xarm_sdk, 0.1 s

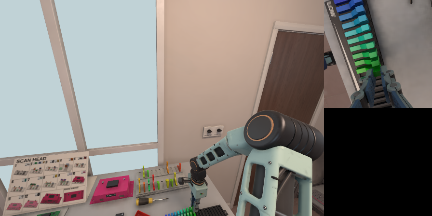R 390 -136 81, 0 0 -100, 100 -2 0, 13. Base. Camera 12 117 757, 94 -18 -28, -19 -98 0
arm.set_servo_cartesian([390.3, -135.9, 81.1, -179.9, -0.2, 89.1])
arm.set_gripper_position(80)
base.move(0.0, 0.0, 0.0)

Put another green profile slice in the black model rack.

arm.set_servo_cartesian([390.3, -135.9, 78.9, -179.9, -0.1, 89.2])
arm.set_gripper_position(52)
base.move(-0.1, 0.0, 0.0)
